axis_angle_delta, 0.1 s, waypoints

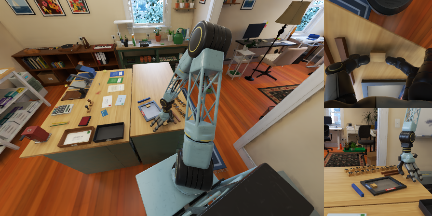R 508 -116 15, -1 5 -100, -5 100 5, 39, tips 0 -33 158, 30 124 157, 0 30 160, -30 124 157. Camera 11 167 846, 60 -31 -74, -45 -89 0

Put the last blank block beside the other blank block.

position: 0.0 0.0 0.8; rotation: 0.87 -0.48 0.10 0.3; gripper: 3.8; thumb: 0.0 -0.1 0.0; index: 0.0 0.0 0.0; middle: 0.0 0.0 0.0; ring: 0.0 0.0 0.0
